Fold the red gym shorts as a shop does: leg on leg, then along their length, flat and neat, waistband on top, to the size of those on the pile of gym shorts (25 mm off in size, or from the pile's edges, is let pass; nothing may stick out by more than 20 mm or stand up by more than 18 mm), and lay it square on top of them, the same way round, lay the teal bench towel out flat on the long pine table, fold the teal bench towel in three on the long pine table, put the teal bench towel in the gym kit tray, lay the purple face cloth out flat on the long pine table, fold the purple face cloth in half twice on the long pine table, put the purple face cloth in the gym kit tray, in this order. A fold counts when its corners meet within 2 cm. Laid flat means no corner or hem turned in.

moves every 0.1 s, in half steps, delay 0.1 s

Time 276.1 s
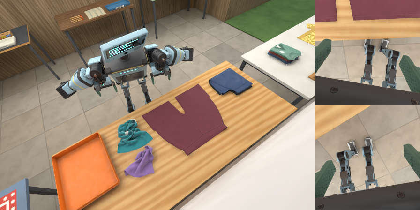C556 R393700419500600500404500473110e325681415 L492695436500600500404500472110e542676482

hold
E510501
E535503
E568506
E598509
E614510
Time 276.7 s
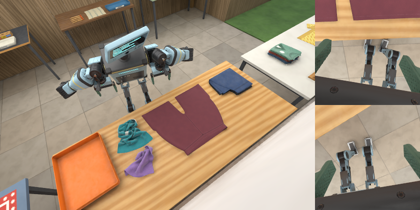C556 R393700419500600500404500473110e325681415 L492695436500600500404500472110e542676482

E611510
E589508
E555505
hold
hold
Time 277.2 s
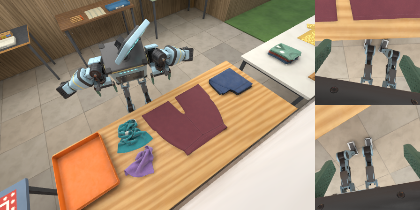C556 R394700419500600500404500473110e325681415 L492695436500600500404500472110e542676482

hold
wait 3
E497500
E483500
E457500
E424500
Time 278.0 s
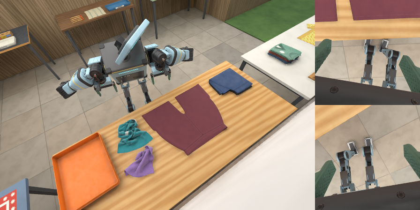C556 R394700419500600500404500473110e325681415 L492695436500600500404500472110e542676482

E393500
E368500
E352500
E347500
E353500
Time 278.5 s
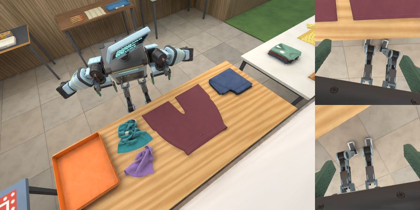C556 R394700419500600500404500473110e325681415 L492695436500600500404500472110e542676482

E369500
E395500
E428500
hold
hold
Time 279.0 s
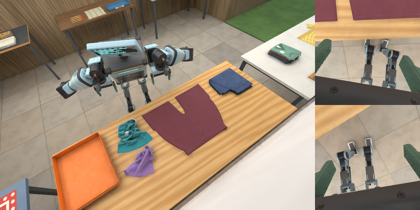C556 R393700419500600500404500473110e325681415 L492695436500600500404500472110e542676482

hold
hold
hold
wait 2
E505507
E521530
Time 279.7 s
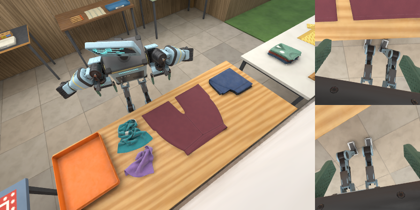C556 R394700419500600500404500473110e325681415 L492695436500600500404500472110e542676482

E543561
E562588
E568597
E559584
E537553
